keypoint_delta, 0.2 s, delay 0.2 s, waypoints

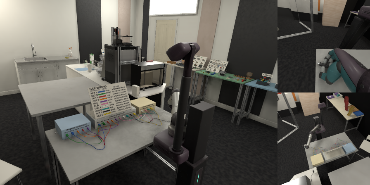R 511 904 1642, 45 88 12, 27 0 -96, 3, tips 18 33 106, 18 58 108, 7 43 74, -10 40 66, -21 39 60. Base. Camera 901, 1 34 94, 100 -4 0

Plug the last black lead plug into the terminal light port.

R500500500501501496498501505t502515492i503486491m500500497r500500497l501500497 B500500500
